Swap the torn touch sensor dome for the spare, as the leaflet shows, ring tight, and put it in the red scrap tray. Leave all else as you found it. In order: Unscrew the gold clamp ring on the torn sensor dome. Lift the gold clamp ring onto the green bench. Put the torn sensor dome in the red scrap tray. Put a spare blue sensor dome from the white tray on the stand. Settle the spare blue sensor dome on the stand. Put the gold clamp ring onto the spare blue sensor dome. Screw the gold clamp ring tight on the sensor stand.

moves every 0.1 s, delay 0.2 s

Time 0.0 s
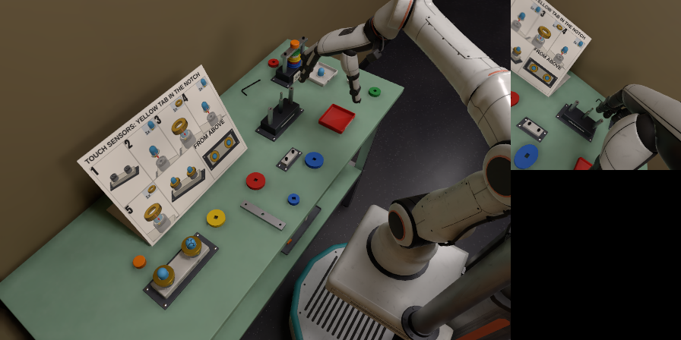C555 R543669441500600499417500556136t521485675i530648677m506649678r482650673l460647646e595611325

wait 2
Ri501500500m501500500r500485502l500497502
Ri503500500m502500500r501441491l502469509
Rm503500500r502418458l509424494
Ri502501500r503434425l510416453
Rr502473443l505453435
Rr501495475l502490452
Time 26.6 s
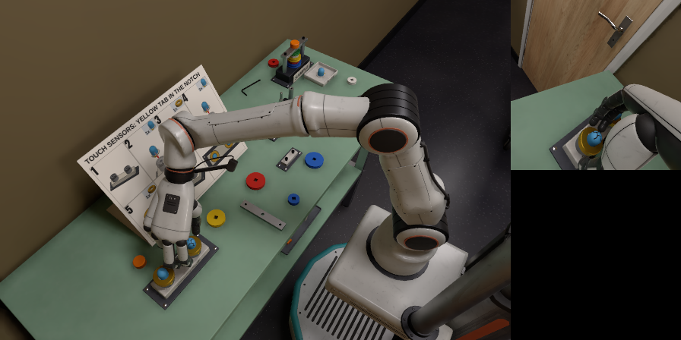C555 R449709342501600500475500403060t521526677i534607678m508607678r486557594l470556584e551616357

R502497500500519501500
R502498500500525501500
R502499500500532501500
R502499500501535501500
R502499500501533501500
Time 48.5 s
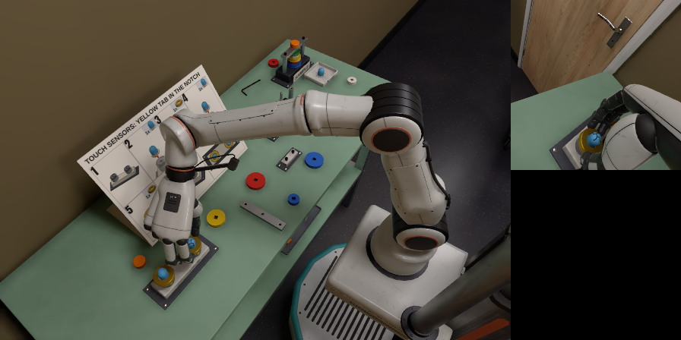C555 R450707342501600500476500403040t521535677i534597678m509597678r486561580l469560572e552616357

hold
hold
R501499500
Rt503519495i498489497
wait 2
Rt502517496i498491498m500492497
Rt501508499i499496499m500496499
Rt499500500i500501500m500501500
Rt500499500
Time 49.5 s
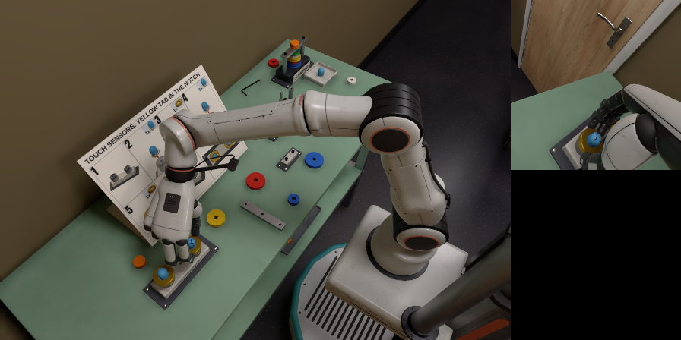C555 R449708342501600500476500403043t522533677i534598678m509597678r486561580l469560572e551616357

Rt500499500i500502500m500502500
Rt500498500i500502500m500502500
Rt500497500i500504500m500504500r501500500l499500500
Rt500493500i500507500m500509500r501497504l500497504
Rt500495500r500498504l500498504
Rr499497509l501499506
Rl501499503
Rr500500505l502497505
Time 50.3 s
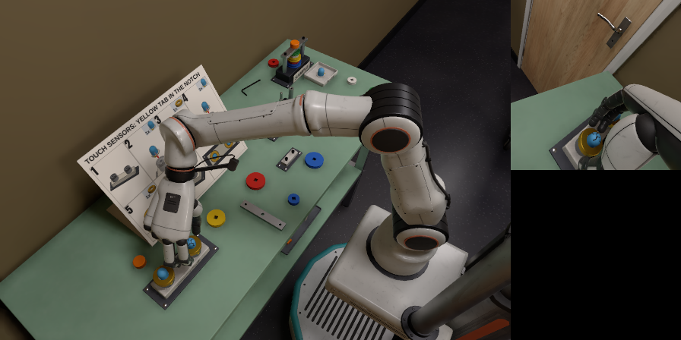C555 R449708342501600500476500403058t522526677i534606678m509606678r487559583l468557575e551616357

Rr500500503l502498504
Rr500500503l501499504
Rr500500503
Rr500500502l500501502
hold
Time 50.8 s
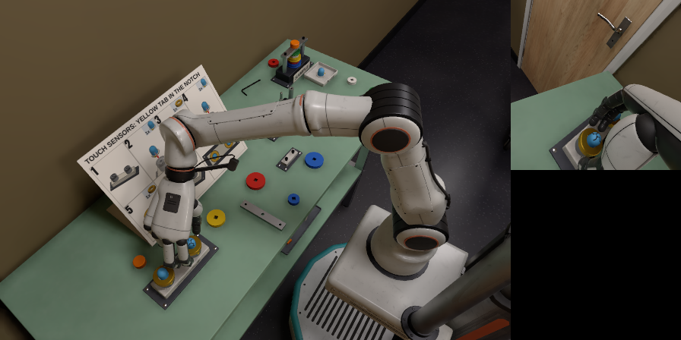C555 R449708342501600500476500403060t521526677i534607678m509607678r486557592l470555583e551616357

R502497501500504500500
R502495500500509500500
R502496500500515500500
R502498500500521500500
R502499500500528501500
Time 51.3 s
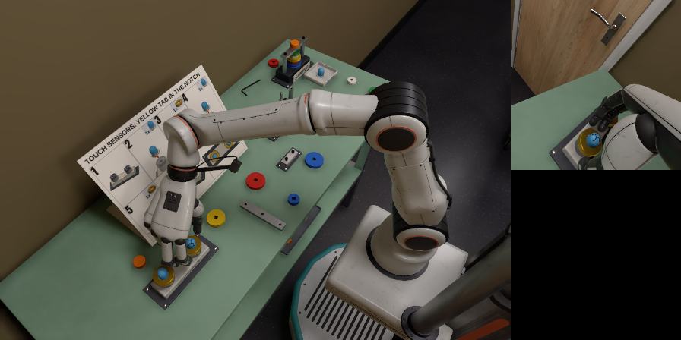C555 R450707342501600500463500407060t522526677i534607678m509607678r486557594l470556585e555614356

R502499500501534501500
R502499500501535501500
R502498500500532502500
R501498500500529502500
R502499500501526501500
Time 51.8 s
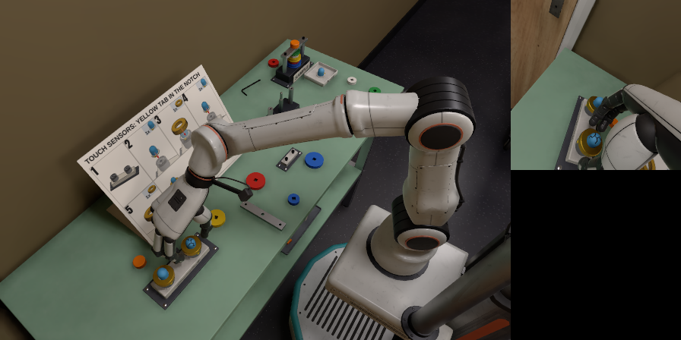C555 R450707342502600499418501443060t522526677i534607678m509607678r486557594l470556585e571609352

R502499500501523501500
R501499499501521501500
R501499499501520501500
R501499500501520501500
R501499500501519500500
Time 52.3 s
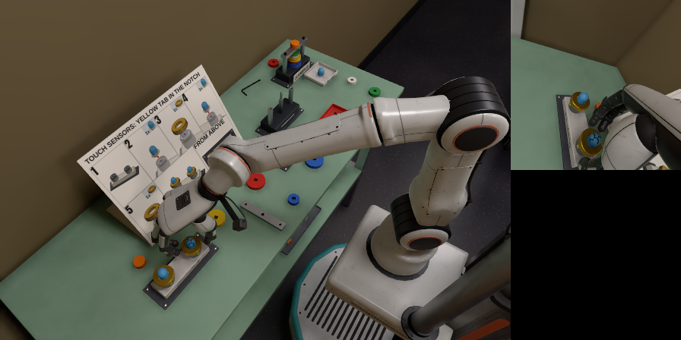C555 R450707342501600498402501480060t522526677i534607678m509607678r486557594l470556585e578608350

R501499500501519500500
R501500500501520500500
R501500500501521500500
R500500500502522500500
R500499500502525500500
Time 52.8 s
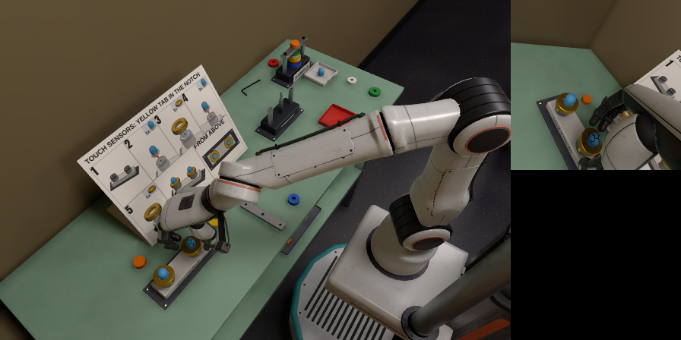C555 R451707342500600498401501517060t522526677i534607678m509607678r486557594l470556585e581607349

R501499500501530500500
R501499500501534500500
R500500500501536499500
R500500500501537499500
R501501500501538499500
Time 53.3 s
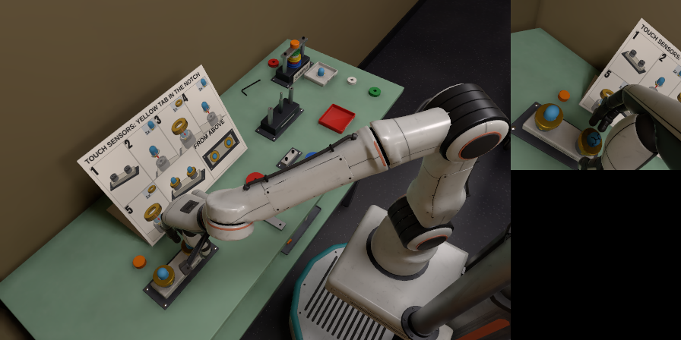C555 R451707342499600498425500566060t522526677i534607678m509607678r486557594l470556585e576608347

R501501500501538499500
R501501500501538499500
R501501500501537498500
R501501500500537498500
R501501500500536499500
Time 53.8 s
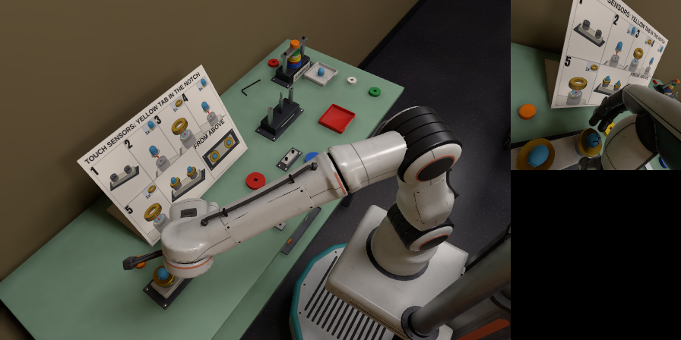C555 R451707342498600499486500599060t522526677i534607678m509607678r486557594l470556585e558613340

R501501500500531499500
R501501500500525498500
R501501500500518498500
R501500500500512499500
hold
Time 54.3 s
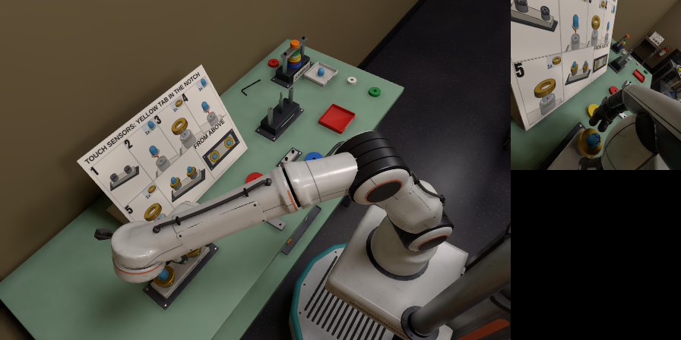C555 R451708342499600500542500591060t522526677i534607678m509607678r486557594l470556585e541623336

hold
Rt500503500i500498500m500498500
Rt500506500i500495500m500495500
Ri500495500m500495500
Rt500505500i500495500m500495500
Rt500505500i500495500m500495500
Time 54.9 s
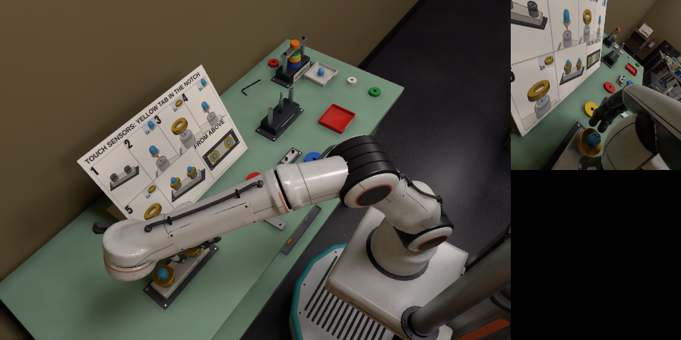C555 R451708341500600500548500588055t522529677i534604678m509605678r486557594l470556585e537625336

Rt500500499i500495500m500495500
Ri500495500m500495500
Rt500499500i499500500m500495500
Rt500502500i499498500m500499500
Rt500510499i499495499m500497499r500500498l500500498
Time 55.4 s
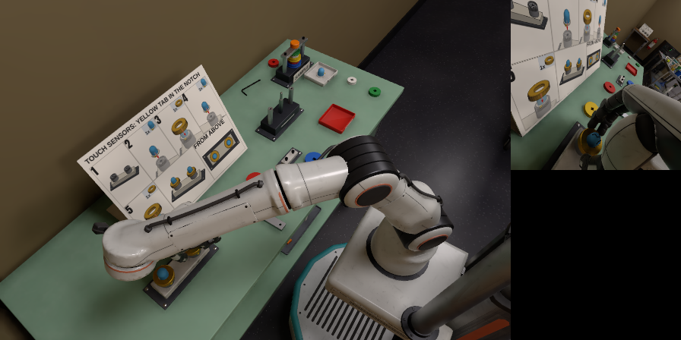C555 R451708342500600500548500588045t522531676i534597678m509596678r486557594l470556585e537625336

Rt501517497i499491498m500494497r500500496l501500496
Rt502519496i499490498m500492497r500500496l501501496
Rt502518496m500492497r500500496l501501496
Rt502519496i499489497m500490497r500500496l501501497
Rr500501496l500501497
Rr500501496l500501497
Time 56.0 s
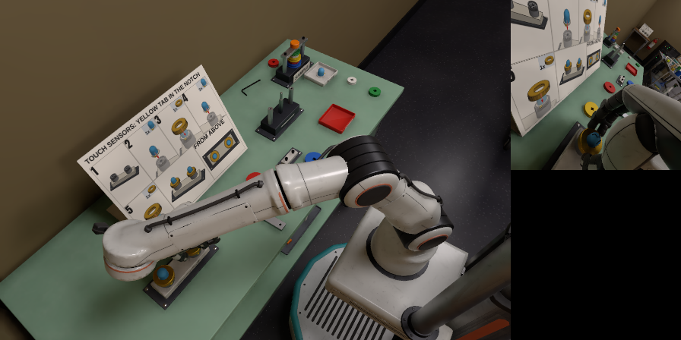C555 R451708341500600500548500588041t521533676i534596678m509595678r486557588l470557579e537625336

Rt502518496m500492497r500501496l500501497
Rt502513497i499492498m500494498r499501496l500501497
R501499500500495500500r499501496l500501497
R501499500500488500500t502516497i499491498m499493498
R501499500500479501500t502518497i499490498m499492498r500502498
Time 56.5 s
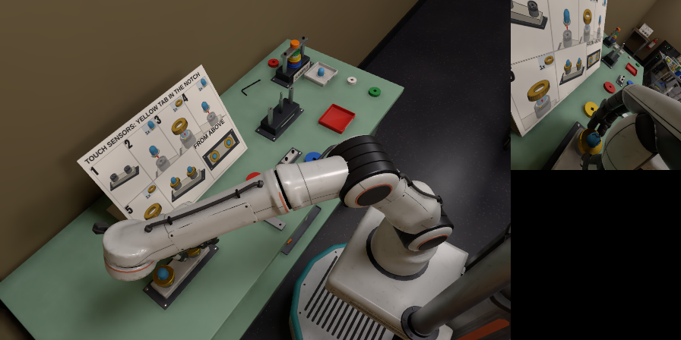C555 R451708341500600500548500588041t521533676i534596678m509595678r486559583l470558575e537625336

R501499500500472501500t502519496i498489498m500491497
R501498500500469500500r500502499
R501498500500468500500t501519496
R501498500500467501500i499488497
R501498500499467501500
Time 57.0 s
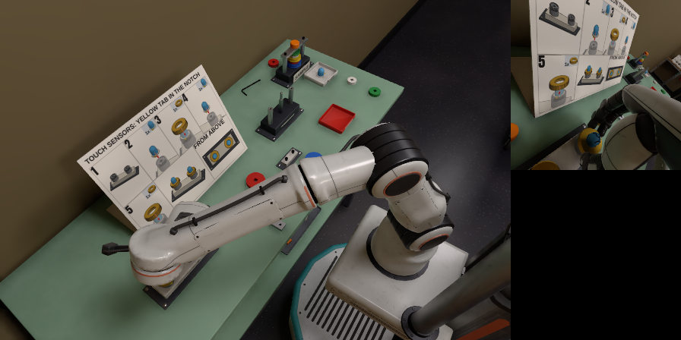C555 R451708342500600500510500600041t522534676i534597679m509595678r486561580l469559573e548618337

R501498500499468501500
R501498499500468501500
R501498499500468501500
R501498499499468501500
R502498499499468501500
